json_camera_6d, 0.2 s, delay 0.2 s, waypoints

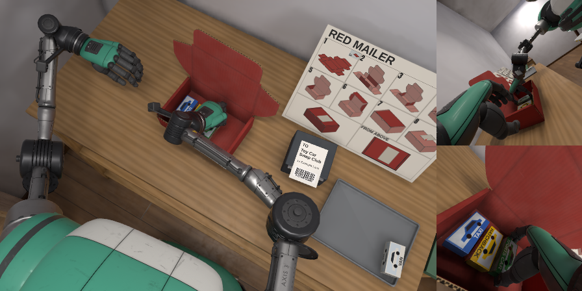R -21 -62 1008, 14 36 92, 56 -79 23, 78, tips 16 -1 126, 24 92 126, 7 92 125, -10 43 56, -22 42 51. L -242 -172 920, 52 50 69, -75 -11 65, 44, tips 15 -18 124, 21 -76 125, 4 -77 126, -13 -77 121, -27 -79 109. Base. Camera 960, 2 -34 -94
{"right": {"position": [-0.021, -0.062, 1.008], "rotation": [-0.814, -0.490, 0.313, 0.565, -0.793, 0.228], "gripper": 0.078, "thumb": [0.016, -0.001, 0.126], "index": [0.024, 0.092, 0.126], "middle": [0.007, 0.092, 0.125], "ring": [-0.010, 0.043, 0.056], "little": [-0.022, 0.042, 0.051]}, "left": {"position": [-0.242, -0.172, 0.920], "rotation": [-0.399, 0.859, -0.321, -0.753, -0.107, 0.649], "gripper": 0.044, "thumb": [0.015, -0.018, 0.124], "index": [0.021, -0.076, 0.125], "middle": [0.004, -0.077, 0.126], "ring": [-0.013, -0.077, 0.121], "little": [-0.027, -0.079, 0.109]}, "base": [0.000, 0.000, 0.000]}

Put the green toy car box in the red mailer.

{"right": {"position": [-0.021, -0.059, 1.013], "rotation": [-0.815, -0.488, 0.311, 0.563, -0.794, 0.228], "gripper": 0.064, "thumb": [0.016, 0.000, 0.126], "index": [0.024, 0.091, 0.126], "middle": [0.007, 0.091, 0.125], "ring": [-0.010, 0.042, 0.057], "little": [-0.021, 0.041, 0.051]}, "left": {"position": [-0.242, -0.172, 0.922], "rotation": [-0.401, 0.858, -0.322, -0.753, -0.108, 0.649], "gripper": 0.044, "thumb": [0.015, -0.017, 0.124], "index": [0.021, -0.077, 0.125], "middle": [0.003, -0.077, 0.125], "ring": [-0.013, -0.076, 0.121], "little": [-0.027, -0.079, 0.109]}, "base": [0.000, 0.000, 0.000]}
